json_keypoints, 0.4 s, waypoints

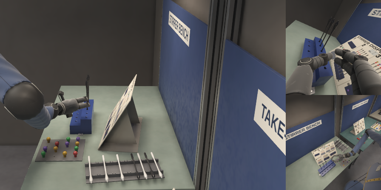R 657 -75 165, 71 67 -20, 67 -58 46, 4, tips 0 -13 175, 15 13 177, -15 13 177. Base. Camera 267 -1819 866, 36 87 -34, 93 -37 3
{"arm": {"points": [571.2, -155.4, 188.8, 648.6, -67.7, 159.4, 664.9, -81.6, 170.4], "thumb": [0.0, -13.5, 174.8], "index": [15.2, 13.0, 177.1], "middle": [-15.2, 13.2, 177.0]}, "base": [0.0, 0.0, 0.000]}

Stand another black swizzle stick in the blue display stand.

{"arm": {"points": [578.0, -234.4, 224.1, 647.5, -158.3, 160.9, 665.2, -161.0, 183.7], "thumb": [0.0, -16.9, 176.4], "index": [15.2, 15.2, 177.9], "middle": [-15.2, 15.3, 177.8]}, "base": [-0.1, 0.0, -0.001]}
